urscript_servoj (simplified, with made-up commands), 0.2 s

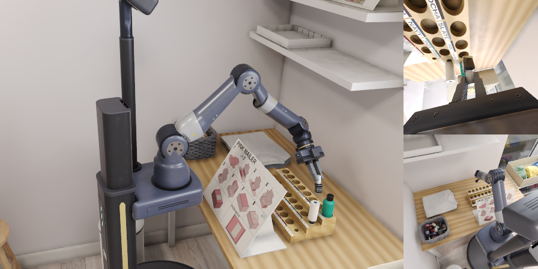R joints 11 54 72 -55 57 109, 590 -259 192, 3 -70 -71, 100 4 0, 17. Torso joints 534. Base. Camera -482 -1271 1034, 42 80 -44, 89 -45 4
servoj([0.1919, 0.9373, 1.2481, -0.9543, 1.0013, 1.9049])
rq_move(215)
set_torso([0.534])
set_base([0.000, 0.000, 0.0000])

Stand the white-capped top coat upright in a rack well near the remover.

servoj([0.1916, 0.9682, 1.2526, -0.9808, 0.9845, 1.9442])
rq_move(223)
set_base([0.000, 0.000, -0.0001])
